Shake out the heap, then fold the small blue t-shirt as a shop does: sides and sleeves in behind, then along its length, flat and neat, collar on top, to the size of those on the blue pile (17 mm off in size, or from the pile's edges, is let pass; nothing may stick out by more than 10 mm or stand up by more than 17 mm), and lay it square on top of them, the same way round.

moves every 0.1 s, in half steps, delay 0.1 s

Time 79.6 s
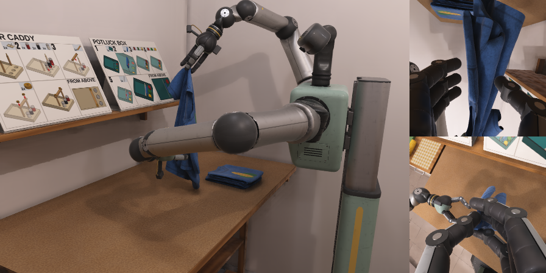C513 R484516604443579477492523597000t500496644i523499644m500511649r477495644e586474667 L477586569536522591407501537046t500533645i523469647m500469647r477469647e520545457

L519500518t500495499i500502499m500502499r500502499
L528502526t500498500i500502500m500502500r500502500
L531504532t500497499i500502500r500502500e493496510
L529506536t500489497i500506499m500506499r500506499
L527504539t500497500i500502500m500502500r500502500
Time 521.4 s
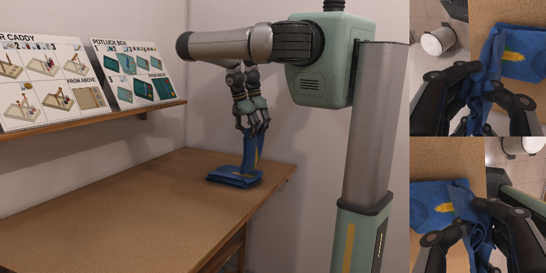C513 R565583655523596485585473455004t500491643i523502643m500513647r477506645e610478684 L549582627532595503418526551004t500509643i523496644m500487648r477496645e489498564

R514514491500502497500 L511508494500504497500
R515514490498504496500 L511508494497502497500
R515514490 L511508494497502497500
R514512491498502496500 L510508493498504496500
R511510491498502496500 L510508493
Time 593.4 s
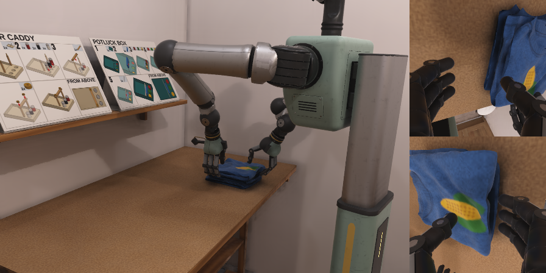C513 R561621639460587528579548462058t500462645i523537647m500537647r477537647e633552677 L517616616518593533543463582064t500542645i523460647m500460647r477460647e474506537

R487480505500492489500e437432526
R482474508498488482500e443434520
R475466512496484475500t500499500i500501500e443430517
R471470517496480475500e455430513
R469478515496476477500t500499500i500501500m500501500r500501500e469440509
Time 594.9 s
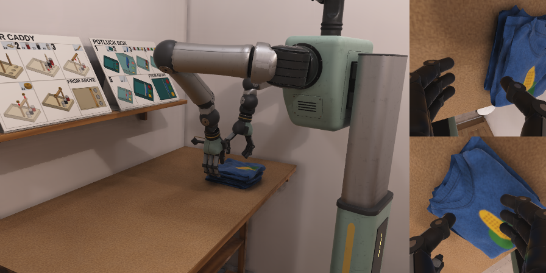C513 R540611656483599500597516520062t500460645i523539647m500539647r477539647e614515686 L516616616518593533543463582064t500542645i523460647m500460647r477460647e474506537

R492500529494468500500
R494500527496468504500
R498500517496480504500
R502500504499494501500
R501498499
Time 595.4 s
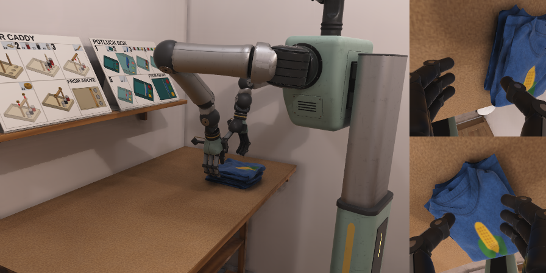C513 R536611665486599491586517548063t500459645i523539647m500539647r477539647e615515687 L517616616518593533543463582064t500542645i523460647m500460647r477460647e474506537

hold
hold
hold
R500502508497486503500
R499506521495472506500
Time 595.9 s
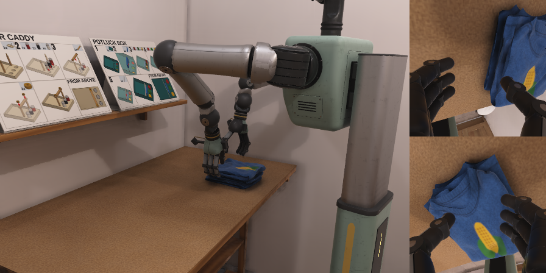C513 R537611665486599490586517548063t500459645i523539647m500539647r477539647e615515687 L517616616518593533543463582064t500542645i523460647m500460647r477460647e474506537

R501510528493468507500
R502512527495466509500
R502512524495466509500
R502512524493468507500
R504512523493470507500
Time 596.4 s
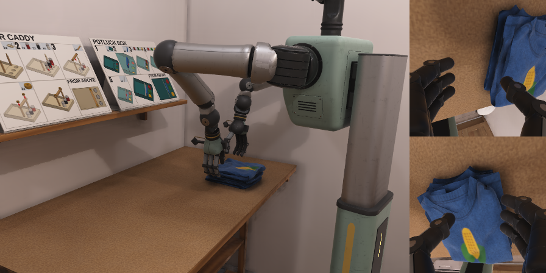C513 R536614671484597482569524568063t500459645i523540647m500539647r477539647e617515687 L517616616518593533543463582064t500542645i523460647m500460647r477460647e474506537

R506512520496472507500
R505510515497478506500
R503506508497486503500
R503502503499492501500
hold
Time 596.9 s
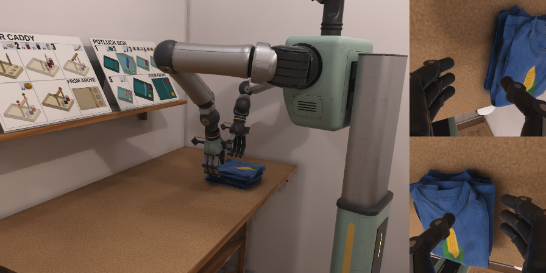C513 R537617677484595473549532581063t500459645i523540647m500539647r477539647e616516687 L517616616518593533543463582064t500542645i523460647m500460647r477460647e474506537

hold
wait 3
R500496497
hold
hold
R503498497
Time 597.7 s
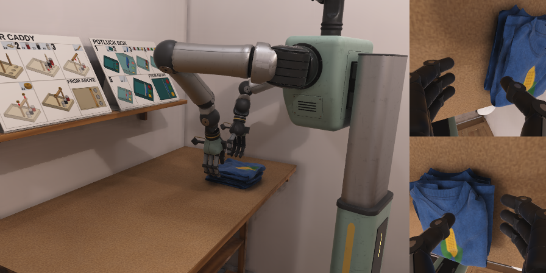C513 R537617677484595472547532582063t500459645i523540647m500539647r477539647e616516687 L517616616518593533543463582064t500542645i523460647m500460647r477460647e474506537

hold
R500498494
R497498492500502500500
R494498489
R494498489
R493498490501502499500
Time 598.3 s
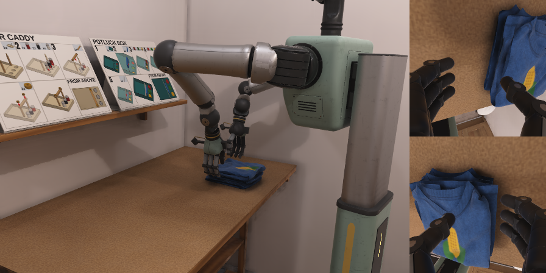C513 R536617676484595472547532582063t500459645i523540647m500539647r477539647e616516687 L517616616518593533543463582064t500542645i523460647m500460647r477460647e474506537

R493500490
R494500489501502499500
R494500489
R495502490501502501500
R497504492501504501500
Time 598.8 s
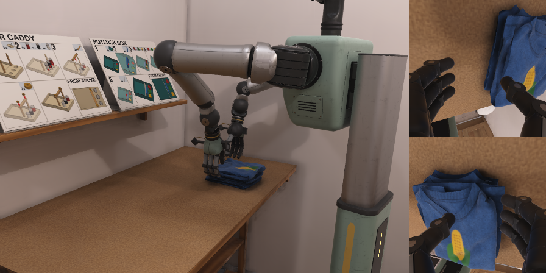C513 R534618674484595473549531581063t500459645i523540647m500539647r477539647e613517686 L517616616518593533543463582064t500542645i523460647m500460647r477460647e474506537

R500506492
R500508492
R500512494
R500510494
R500508494
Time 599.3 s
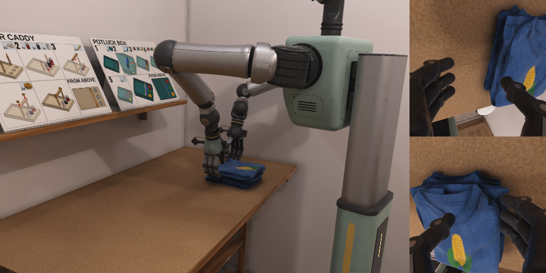C513 R534621672484595474550531581063t500459645i523540647m500539647r477539647e613518686 L517616616518593533543463582064t500542645i523460647m500460647r477460647e474506537

R498508493
R498508493
R498506493
R497504492
R497504489
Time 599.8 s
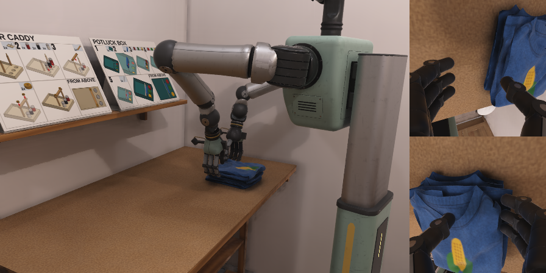C513 R533623671484595474550531581063t500459645i523540647m500539647r477539647e612520686 L517616616518593533543463582064t500542645i523460647m500460647r477460647e474506537

R497502489
R498500490
R498500493
R500500494
hold
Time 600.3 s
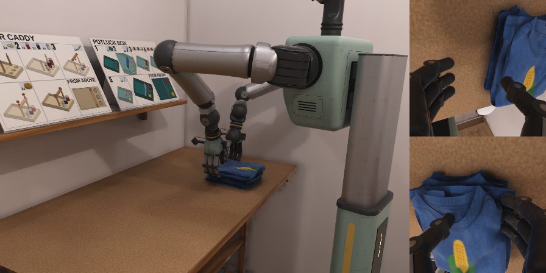C513 R532624670484595474550531581063t500459645i523540647m500540646r477540647e611521685 L517616616518593533543463582064t500542645i523460647m500460647r477460647e474506537

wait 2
R500500494
R498500493
R497500492
R497500492
R497498492
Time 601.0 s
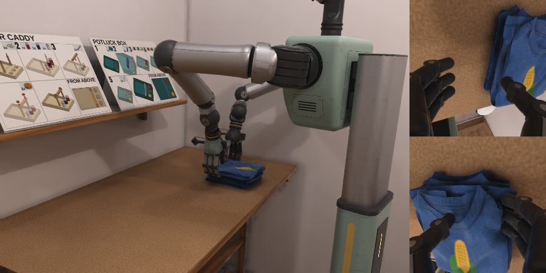C513 R532624669484595474550531581063t500459645i523540646m500540646r477540647e611521685 L517616616518593533543463582064t500542645i523460647m500460647r477460647e474506537

R497500492
R497500492
R497498492
R497500492r500499500
R497500492
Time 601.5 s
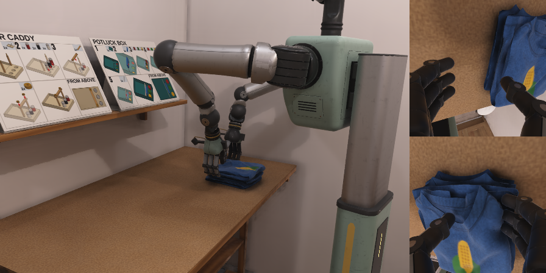C513 R531624667484595474550531581064t500459645i523540647m500540646r477541647e610521685 L517616616518593533543463582064t500542645i523460647m500460647r477460647e474506537

R497498492
R497498492
hold
Rr500498500
hold
Rm500500501
hold
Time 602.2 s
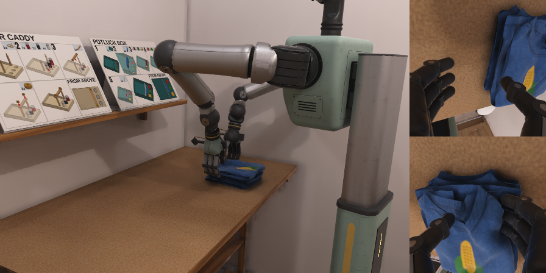C513 R530623666484595474550531581064t500459645i523540647m500540646r477540647e609521685 L517616616518593533543463582064t500542645i523460647m500460647r477460647e474506537

hold
R500500494
R498500493
R497500492
R497500492m500500499
R497500492
Rr500500501
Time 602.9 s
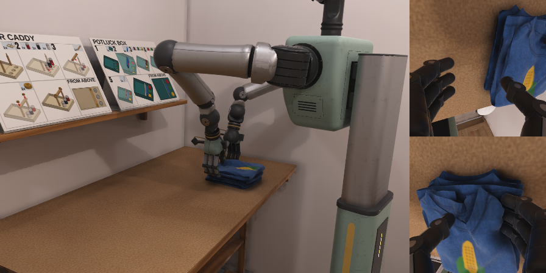C513 R529624665484595474550531581064t500459645i523540647m500540647r477540647e609521684 L517616616518593533543463582064t500542645i523460647m500460647r477460647e474506537

Rr500500501
Rm500499500r500499500
Rr500499500
hold
R501496499
R501490499500500500500r500500499
R503486500
R506482503
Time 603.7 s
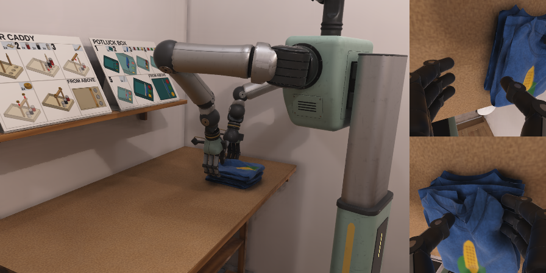C513 R529623665484595474550531581063t500459645i523540647m500540646r477539647e608521684 L517616616518593533543463582064t500542645i523460647m500460647r477460647e474506537

R507482507r500501500
R507482510
R509484511
R509486511
R510488512
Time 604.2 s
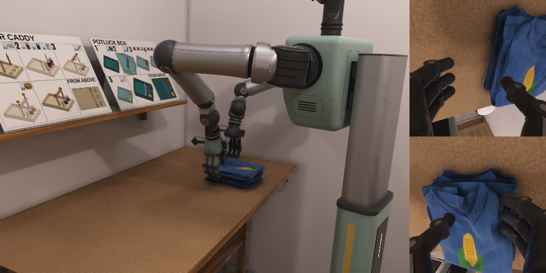C513 R531619667484595474550531581063t500459645i523540647m500540646r477540646e611518685 L517616616518593533543463582064t500542645i523460647m500460647r477460647e474506537

R512488511
R512490511
R510492512
R507494510
R506494505
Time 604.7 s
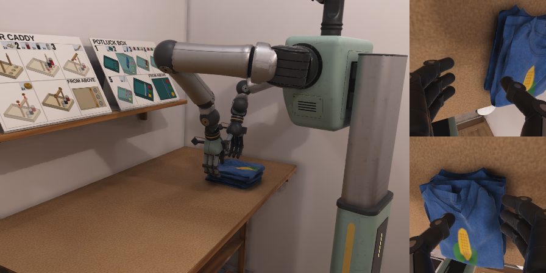C513 R533616671484595474550531581063t500459645i523540647m500540646r477540646e614517686 L517616616518593533543463582064t500542645i523460647m500460647r477460647e474506537

hold
hold
hold
R499494499500506497500 L499496504499494499500
R497492500500514497500t500499500i500501500m500501500 L499492513497484497500
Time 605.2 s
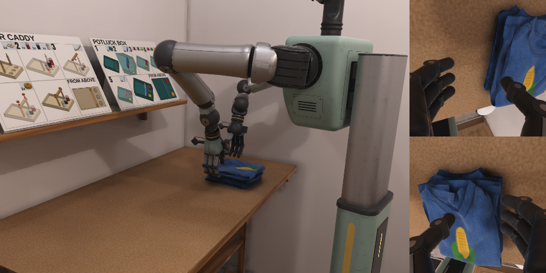C513 R534616672484595474551531581063t500459645i523540647m500540646r477540646e614516686 L517616616518593533543463583064t500542645i523460647m500460647r477460647e474506537

R496490502500522494500 L499490518496476496500
R496490502500528494500r500501500 L499488521493472496500t500501500m500499500
R492488500501528493500t500499500 L497488524493468496500
R494490500500528492500t500498500i500501500m500501500 L498488526493468496500i500499500m500498500r500499500
R493490499500530494500 L499490524493470496500t500501500
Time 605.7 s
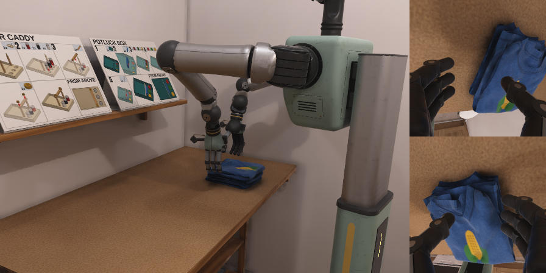C513 R532613673484596477569527567065t500458645i523541647m500540646r477541646e614516686 L516613622513594531519467592065t500542645i523460647m500460647r477460647e476506541

R494494497500530494500i500501500m500502500r500501500 L498492526494470495500r500498500
R496494496500528492500m500501500 L501494525493468493500t500501500i500499500
R494494497500528492500t500499500i500501500m500501500r500502500 L502496524491468495500t500502500i500498500
R496494499501528493500 L502496524493470496500
R499496499501528493500t500499500i500501500m500501500 L501496525494468495500m500499500
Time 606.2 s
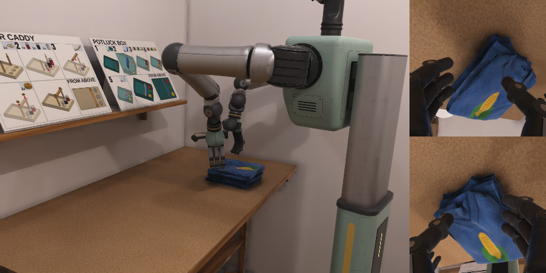C513 R531612673485597481587522545067t500457645i523542646m500542646r477542646e612517686 L515612629510596528489473596067t500543645i523458647m500458647r477458647e479507549

R497496497500528494500i500501500 L498496523493468496500
R496498496498530493500t500498500i500502500m500502500r500501500 L499494521493470496500t500501500i500499500m500498500r500498500
R498498496500530494500 L502496521493470496500e519502529
R498498496501530496500 L504498523494468497500t500502500i500498500e521502533
R498500496501532496500i500501500m500501500r500502500 L504500523496470499500m500499500
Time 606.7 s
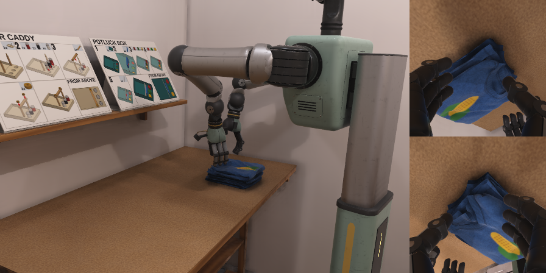C513 R530612673486598485596517521070t500455645i523543646m500543646r477543646e610518685 L515611635507597524463480591069t500544645i523457647m500457647r477457647e483509556

R500502494501532496500t500499500i500501500m500501500 L504500523496470499500t500502500m500498500r500499500
R498502493500532497500t500498500i500502500m500502500 L504502523496468499500i500499500r500498500
R498506493501532499500 L502506521497468500500t500502500i500498500
R500508492501532499500t500498500i500502500m500502500r500502500 L504508523496470502500m500498500r500498500
R498506490501532499500 L503510520496470502500t500502500
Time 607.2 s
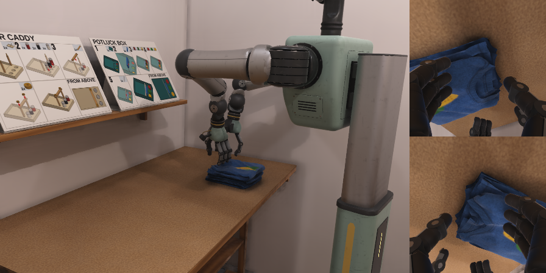C513 R529613672485598490598514489073t500454645i523545646m500545646r477544646e610520685 L516613643501598521435485575073t500546645i523455647m500455647r477455647e489512564

R497508492501534499500t500498500i500502500m500502500r500502500 L505510521497468500500t500502500i500498500m500498500r500498500
R497510492500532497500i500501500 L505510521497470500500t500502500
R498512490500530497500t500498500i500502500m500502500r500502500 L503512520496472502500t500502500m500498500r500498500
R498510493501528499500 L503512517497474500500i500498500
R498508493501522499500t500498500 L503508511497480500500i500499500
